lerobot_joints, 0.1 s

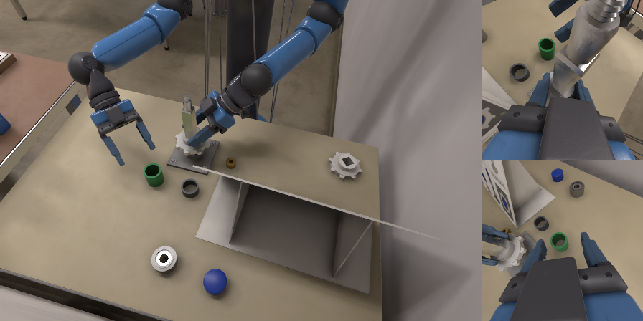R joints 30 -6 98 50 -76 -76, 490 -261 102, 60 51 -61, 65 -76 0, 70. L joints -36 -4 96 32 -51 -44, 411 -137 93, 29 -71 -64, -93 -37 0, 49. Torso joints 743. Base. Camera 886 -16 689, -56 2 -83, -5 100 6
{"right_j1.pos": 30.2, "right_j2.pos": -5.9, "right_j3.pos": 98.2, "right_j4.pos": 50.3, "right_j5.pos": -76.1, "right_j6.pos": -75.8, "right_grip.pos": 75, "left_j1.pos": -35.9, "left_j2.pos": -4.0, "left_j3.pos": 95.9, "left_j4.pos": 32.0, "left_j5.pos": -51.0, "left_j6.pos": -43.6, "left_grip.pos": 52, "t1.pos": 742.8, "forward.pos": 0.0, "left.pos": 0.0, "turn_left.pos": 0.0}

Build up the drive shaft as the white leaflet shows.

{"right_j1.pos": 30.2, "right_j2.pos": -5.9, "right_j3.pos": 98.2, "right_j4.pos": 50.3, "right_j5.pos": -76.2, "right_j6.pos": -75.8, "right_grip.pos": 75, "left_j1.pos": -35.9, "left_j2.pos": -3.9, "left_j3.pos": 95.7, "left_j4.pos": 31.7, "left_j5.pos": -51.6, "left_j6.pos": -43.0, "left_grip.pos": 74, "t1.pos": 742.5, "forward.pos": 0.0, "left.pos": 0.0, "turn_left.pos": 0.0}
